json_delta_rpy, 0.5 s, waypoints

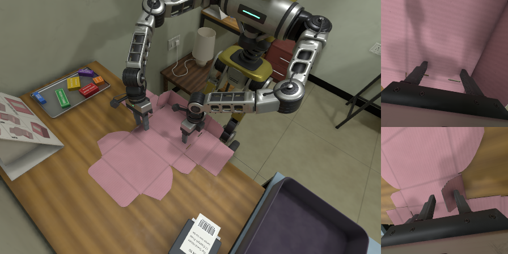R 599 -113 839, 15 25 -96, -4 -97 -26, 45. L 469 52 795, 0 0 -100, -100 -2 0, 80. Base. Camera 869 283 1500, -50 -30 -82, -64 76 11

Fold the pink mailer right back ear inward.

{"right": {"position": {"x": 2.0, "y": 24.4, "z": -37.3}, "rotation": {"roll": -13.7, "pitch": 0.5, "yaw": -0.9}}, "left": {"position": {"x": -0.9, "y": 1.0, "z": -10.1}, "rotation": {"roll": 0.1, "pitch": 0.0, "yaw": -0.1}}}
